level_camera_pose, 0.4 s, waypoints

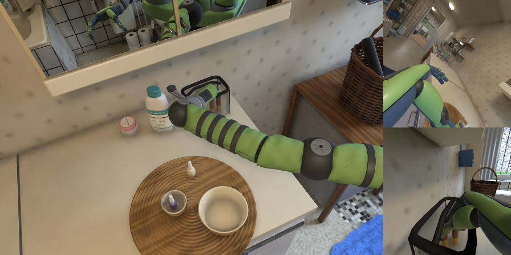R -24 750 766, -10 78 62, 83 -28 48, 6, tips 16 24 147, 15 58 144, 6 33 76. L -4 648 144, -51 22 83, 86 4 52, 118, tips 15 27 141, 23 -110 144, 6 -110 144. Camera 1699, -7 77 64, 100 9 0
R494688442490578562583472548006t500500500i500500500m500500500 L499662286449522583586504552118t500500500i500500500m500500500

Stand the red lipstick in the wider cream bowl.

R496650426486572568581469549000t499503500i500496499m500500498
